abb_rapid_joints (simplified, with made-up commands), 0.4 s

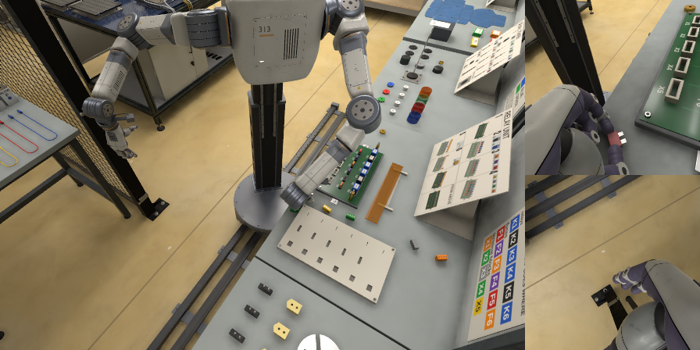R joints 107 134 -129 102 71 -76 -4, 62 -582 102, -66 24 -71, 67 -24 -71, 96, tips 15 -12 123, 21 106 124, 4 106 125, -13 107 122, -28 104 102. L joints 64 0 -118 57 106 -91 -109, 379 80 1, -3 46 -89, 100 5 0, 7, tips 18 -30 106, 18 -61 107, 6 -44 67, -10 -42 59, -22 -40 54. Torso joints 819. Base. Camera 984 -191 910, -62 9 -78, 17 99 -2
T_ROB_R: MoveAbsJ [107.1,134.4,-128.6,102.1,71.1,-75.5,-4.5], v10, fine, tool0;
T_ROB_R: g_MoveTo 96.0;
T_ROB_R: Set_thumb [15.0,-12.0,123.1];
T_ROB_R: Set_index [21.1,105.7,124.2];
T_ROB_R: Set_middle [4.0,106.2,125.3];
T_ROB_R: Set_ring [-12.5,106.7,121.6];
T_ROB_R: Set_little [-28.1,104.4,102.2];
T_ROB_L: MoveAbsJ [63.6,0.4,-117.6,57.2,105.6,-91.4,-109.2], v10, fine, tool0;
T_ROB_L: g_MoveTo 6.8;
T_ROB_L: Set_thumb [17.9,-30.5,105.9];
T_ROB_L: Set_index [18.1,-60.8,107.2];
T_ROB_L: Set_middle [6.1,-43.8,67.5];
T_ROB_L: Set_ring [-10.2,-41.7,59.4];
T_ROB_L: Set_little [-21.5,-40.3,53.8];
Set_torso [819.0];
Set_base [0.0,0.0,0.0];

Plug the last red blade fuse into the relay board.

T_ROB_R: Set_thumb [14.9,-11.9,123.1];
T_ROB_L: MoveAbsJ [65.0,1.7,-116.9,60.3,105.9,-92.1,-107.6], v40, fine, tool0;
T_ROB_L: g_MoveTo 4.8;
T_ROB_L: Set_thumb [17.6,-31.8,105.1];
T_ROB_L: Set_index [18.6,-58.6,105.7];
T_ROB_L: Set_middle [6.1,-43.9,67.7];
T_ROB_L: Set_ring [-10.2,-41.7,60.4];
T_ROB_L: Set_little [-21.5,-40.3,54.8];
Set_base [-0.1,0.1,0.0];
